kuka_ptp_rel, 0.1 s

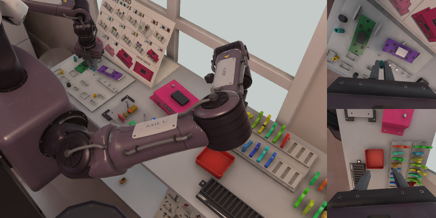R joints 127 44 -136 92 -70 24 -145, 524 -309 204, 0 0 -100, 99 13 0, 60. L joints 99 61 -118 98 -69 1 -23, 464 342 67, 0 0 -100, 52 -85 0, 11. Torso joints 820. Base. Camera -73 -594 1038, 46 44 -77, 69 -73 0

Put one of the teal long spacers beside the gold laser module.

L: PTP_REL {A1 -0.83, A2 -1.78, A3 1.88, A4 2.01, A5 -0.98, A6 -0.72, A7 9.25}
L: GRIP(0.0)
